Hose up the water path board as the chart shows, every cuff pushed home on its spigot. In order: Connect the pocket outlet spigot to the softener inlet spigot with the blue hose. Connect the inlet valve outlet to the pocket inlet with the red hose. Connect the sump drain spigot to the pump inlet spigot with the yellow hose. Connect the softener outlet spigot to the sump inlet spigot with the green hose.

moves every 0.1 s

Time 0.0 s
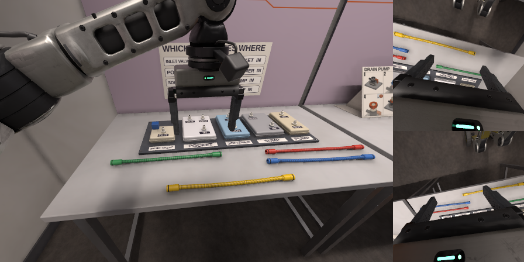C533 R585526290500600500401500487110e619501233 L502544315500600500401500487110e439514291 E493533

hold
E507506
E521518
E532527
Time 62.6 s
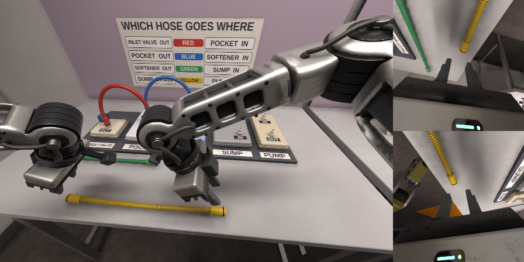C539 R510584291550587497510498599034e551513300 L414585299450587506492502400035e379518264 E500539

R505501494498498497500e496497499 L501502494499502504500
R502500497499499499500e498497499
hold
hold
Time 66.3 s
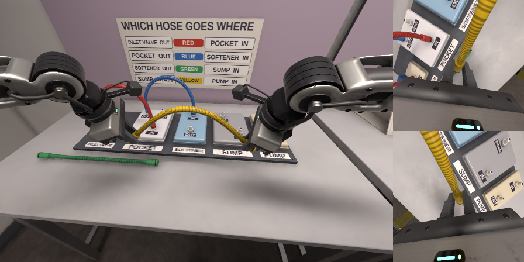C539 R533570322485590541542468585019e607512276 L456570328521590538526532409020e382517269 E500539

R523492534507507515500 L546494534505493484500
R522493534507508515500 L546495533505493484500
R522495534507508515500 L545495533504493484500e524503526
R523497533507508514500 L545494533504492485500e526502525
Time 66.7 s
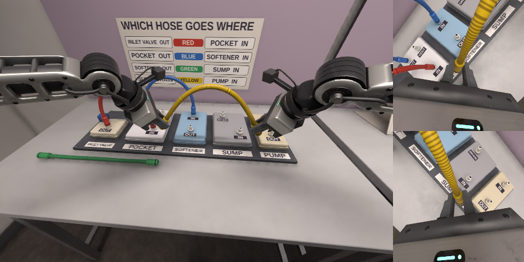C539 R543567336472581552558472576019e616520266 L476568343537581546543529415020e392518281 E500539

R523497533506508513500 L545496533504492485500e528506525
R523497534505508513500 L546499533503492486500e529509524
R523499535505507513500 L544499534502492486500e532509523
R523501535504507513500 L543497534502493486500
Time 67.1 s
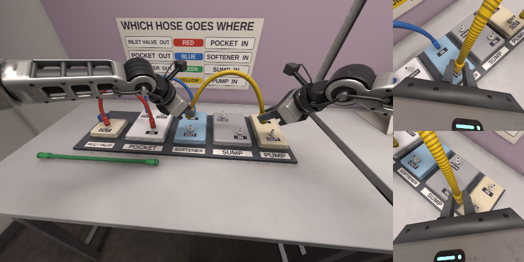C539 R552566349464572560569478568019e619524262 L493567355546572553556522421020e405521291 E500539

R523500535504508513500 L542498535502493487500
R523498535504508513500 L542500537501492487500
R524499535503508513500 L542501536501492487500
R525501535502508512500 L541501534501492488500
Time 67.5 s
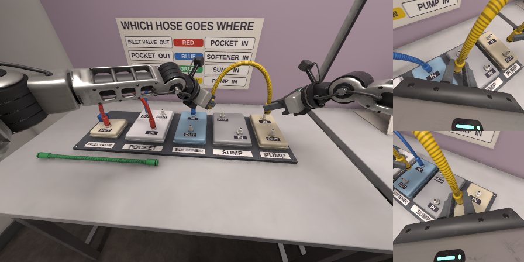C539 R563566366458560568581491558019e618528264 L513566372553560559569509428020e422527299 E500539

R523501533502507511500 L538503532501493489500
R520502530502506509500 L534505530500494490500
R514505526501504506500 L523508525500496494500
R508508521501502503500 L512509521501498497500
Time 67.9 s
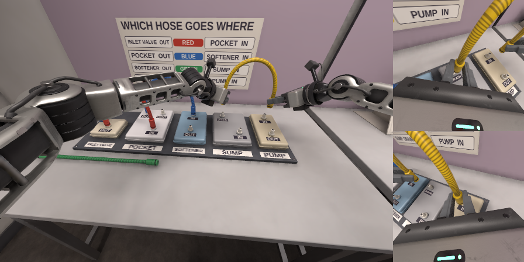C539 R570568379457553573586500551019e615532269 L526568384556554563575500434020e439534302 E500539

R503508515e493503510 L505508516
R501505509 L502507510
R501501504 L501503505500499500500
R500501501 L500501501
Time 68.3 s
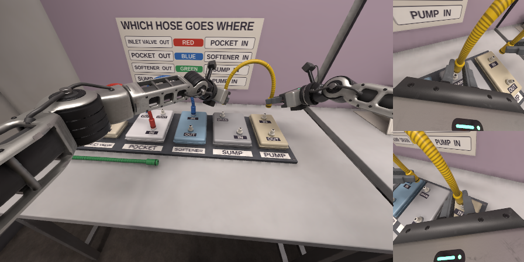C539 R571570382457553573586500551019e613533272 L527571387556553564575500434020e445536302 E500539

hold
hold
R499505500 L500507499
R499511501 L501513498
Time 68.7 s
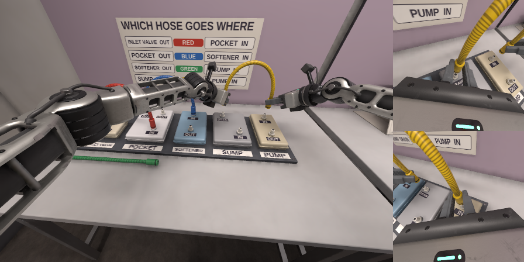C539 R571571382457553573586500551019e613533273 L527573387555553564576500435020e445537302 E500539

R499515502 L501518497
R500517501 L500517497
R500515501 L499515498
R499512501 L499512500
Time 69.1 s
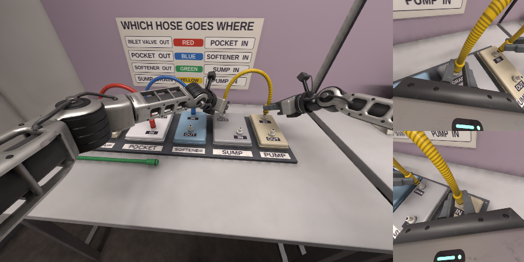C539 R571578383457553573586500551019e612537274 L527579386555553564576500434020e445540302 E500539

R499509501 L499510500
R500508500 L499510500
R500508500 L500510500
R500510500 L500512501
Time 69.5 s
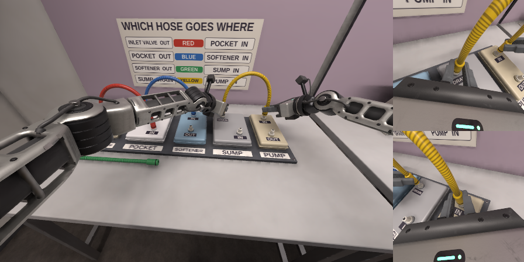C539 R571580384457552574586499551019e612538275 L527581387556551565575500434020e445542302 E500539

hold
hold
R500505500 L500507501e502497500
R500501500 L500503501e501495500
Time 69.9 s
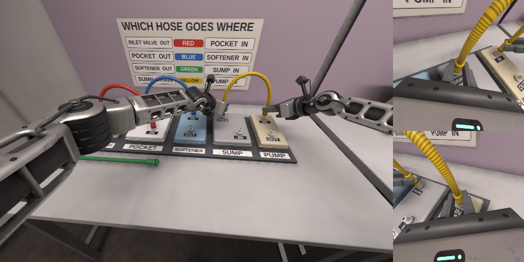C539 R571580383457552574586499551019e612538274 L527581387556552564575500434020e445542302 E500539

R500499501498500500500 L501502501e504497501
L501502502
R500501501 L502503502
R500504500 L501505501
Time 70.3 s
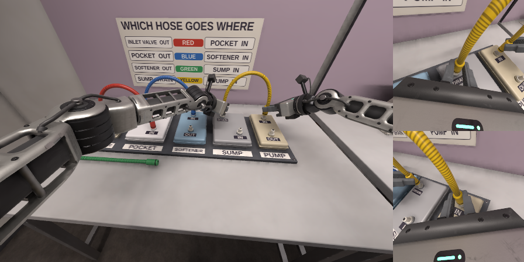C539 R571580383457553573586500551019e611538274 L527581387555553564576500434020e446541302 E500539

R500507500 L500506500
R500510500 L500507500
hold
R499507500
